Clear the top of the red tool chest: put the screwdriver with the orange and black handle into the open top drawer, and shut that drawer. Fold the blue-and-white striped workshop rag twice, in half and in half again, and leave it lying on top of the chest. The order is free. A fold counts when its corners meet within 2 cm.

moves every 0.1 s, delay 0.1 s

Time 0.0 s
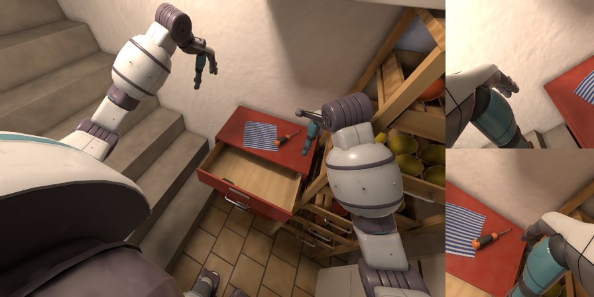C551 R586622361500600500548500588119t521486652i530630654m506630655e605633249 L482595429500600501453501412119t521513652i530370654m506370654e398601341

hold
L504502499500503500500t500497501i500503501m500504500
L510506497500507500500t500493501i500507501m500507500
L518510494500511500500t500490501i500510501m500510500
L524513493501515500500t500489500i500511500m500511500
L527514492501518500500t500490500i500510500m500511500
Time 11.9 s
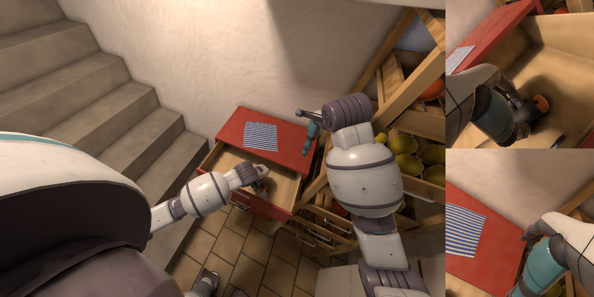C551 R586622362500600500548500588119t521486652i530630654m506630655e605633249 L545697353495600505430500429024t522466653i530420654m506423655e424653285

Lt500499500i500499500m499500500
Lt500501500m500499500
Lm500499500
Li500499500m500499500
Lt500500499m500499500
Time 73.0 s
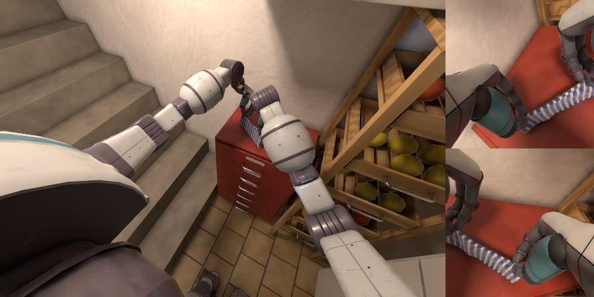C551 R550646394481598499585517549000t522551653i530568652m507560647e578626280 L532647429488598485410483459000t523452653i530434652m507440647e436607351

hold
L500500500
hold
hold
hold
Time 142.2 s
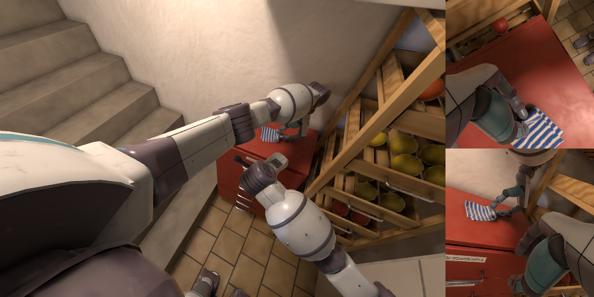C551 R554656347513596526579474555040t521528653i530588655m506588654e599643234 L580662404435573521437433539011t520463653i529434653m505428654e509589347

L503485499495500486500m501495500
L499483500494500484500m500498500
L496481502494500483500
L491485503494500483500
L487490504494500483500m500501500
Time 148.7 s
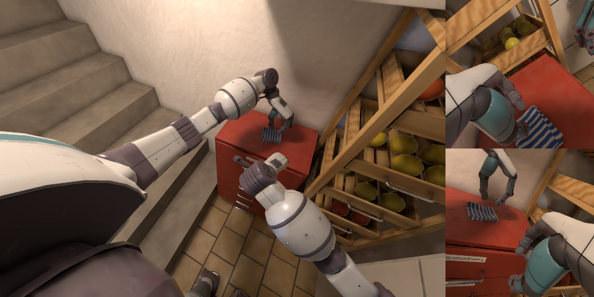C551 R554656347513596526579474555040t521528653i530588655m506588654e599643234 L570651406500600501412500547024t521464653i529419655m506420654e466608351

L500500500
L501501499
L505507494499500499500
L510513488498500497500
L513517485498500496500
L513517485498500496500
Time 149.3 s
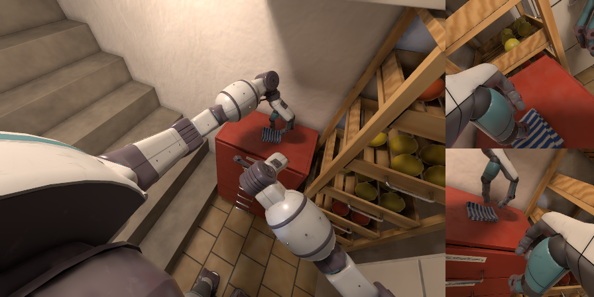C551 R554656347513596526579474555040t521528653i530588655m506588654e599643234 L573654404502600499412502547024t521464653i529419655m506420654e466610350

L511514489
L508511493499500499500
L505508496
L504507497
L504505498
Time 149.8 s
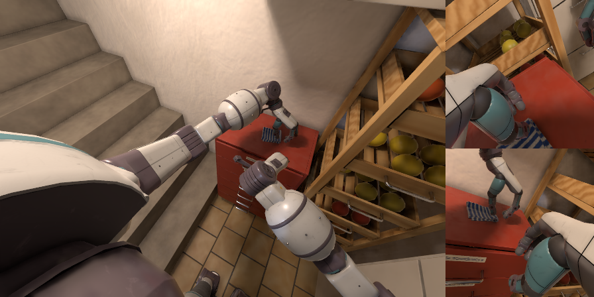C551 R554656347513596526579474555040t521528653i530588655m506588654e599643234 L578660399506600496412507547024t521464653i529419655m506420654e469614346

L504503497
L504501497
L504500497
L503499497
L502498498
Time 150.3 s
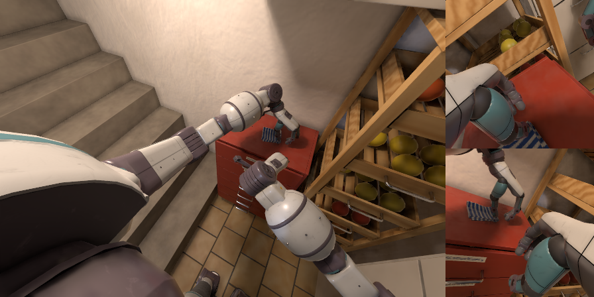C551 R554656347513596526579474555040t521528653i530588655m506588654e599643234 L580662397506600496412507547024t521464653i529419655m506420654e470615345

L499493501
L495487505501500501500
L487484510502500502500
L481484514502500503500
L480485515501500504500
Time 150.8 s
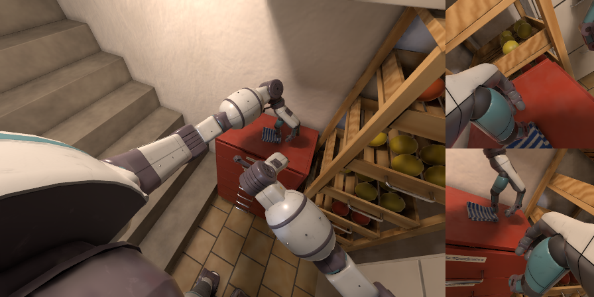C551 R554656347513596526579474555040t521528653i530588655m506588654e599643234 L578657399504600498412505547024t521464653i529419655m506420654e468613347

L483487513501500503500
L491492507
L496498502500500501500
L500500500
hold
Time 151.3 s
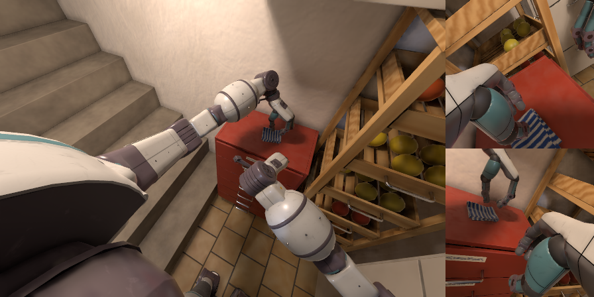C551 R554656347513596526579474555040t521528653i530588655m506588654e599643234 L571652404500600500412500547024t521464653i529419655m506420654e465610350

L499500500t500501500i500499500m500499500
L489497501500499499500t500505500i500496500m500495500
L478493503499498497500t500508500i500492500m500492500e475503501
L467490505498496496500t500511500i500490500m500489500
L459488506498495495500t500511500i500489500m500489500
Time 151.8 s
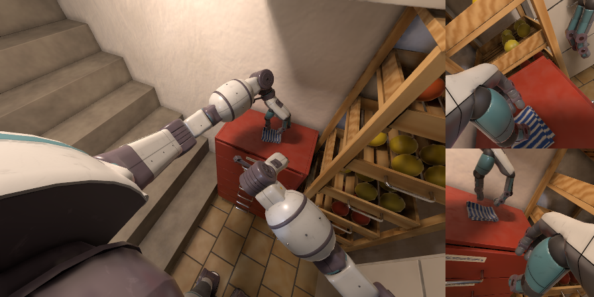C551 R554656347513596526579474555040t521528653i530588655m506588654e599643234 L565650405502600499411503545035t521470653i529414655m506414654e460610350

L455487505497495495500t500511500i500490500m500489500
L455487505497496495500m500493500
L455487506497496495500
L455487506497496495500
L456487505497496495500
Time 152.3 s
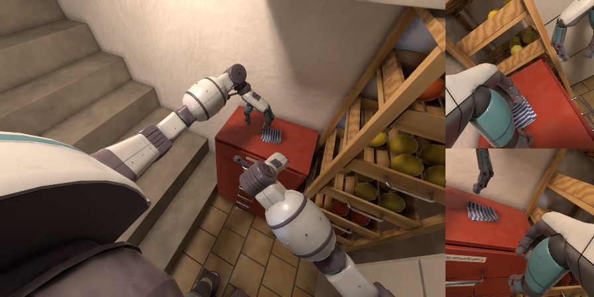C551 R554656347513596526579474555040t521528653i530588655m506588654e599643234 L541643407512599496408513537059t521482653i530403655m506402655e438613347

L458488505497496495500
L466491504498496496500
L476494503498497498500
L488497501
hold
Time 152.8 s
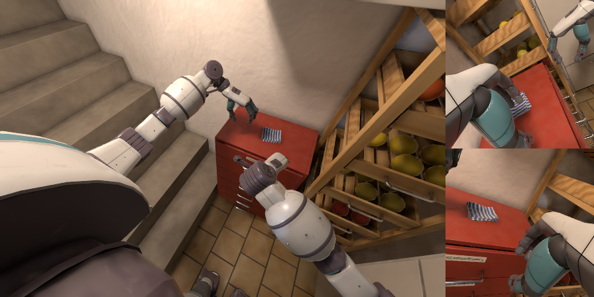C551 R554656347513596526579474555040t521528653i530588655m506588654e599643234 L524637409520598494407521530060t521482653i530403655m506402655e421614342

hold
L501500501500500500500
L500500500
hold
hold
hold
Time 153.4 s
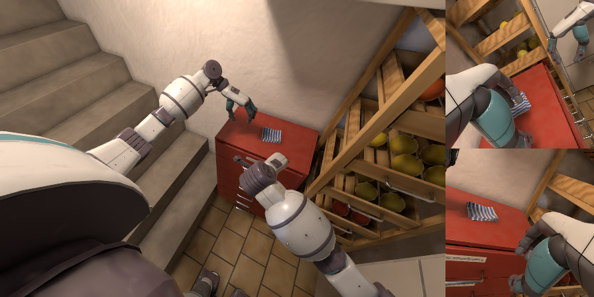C551 R554656347513596526579474555040t521528653i530588655m506588654e599643234 L524637409520598493407521530060t521482653i530403655m506402655e420614342

hold
hold
hold
hold
hold
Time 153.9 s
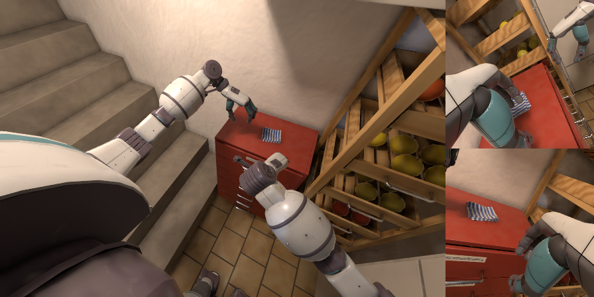C551 R554656347513596526579474555040t521528653i530588655m506588654e599643234 L524637409520598493407521530060t521482653i530403655m506402655e420614342

hold
hold
hold
hold
hold
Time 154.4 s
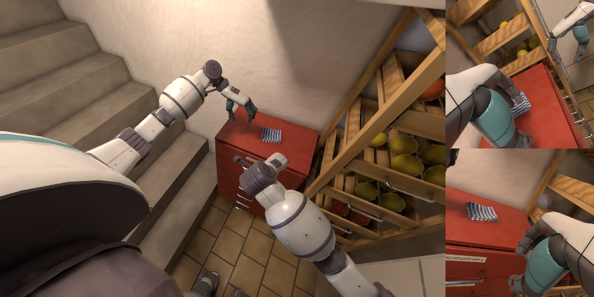C551 R554656347513596526579474555040t521528653i530588655m506588654e599643234 L524637409520598493407521530060t521482653i530403655m506402655e420614342

done
